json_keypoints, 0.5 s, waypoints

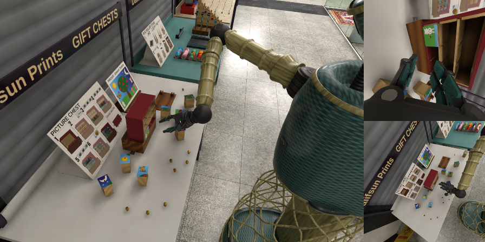R 661 -276 142, 72 -32 -62, 40 -53 75, 41. Base. Camera 621 647 987, -3 -75 -66, -100 0 5
{"arm": {"points": [574.2, -237.6, 215.7, 648.3, -259.7, 119.0, 672.9, -292.3, 164.7]}, "base": [0.0, 0.0, 0.000]}

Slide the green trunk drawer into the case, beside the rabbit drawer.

{"arm": {"points": [582.9, -315.5, 261.4, 620.6, -321.3, 141.7, 650.0, -379.4, 176.7]}}
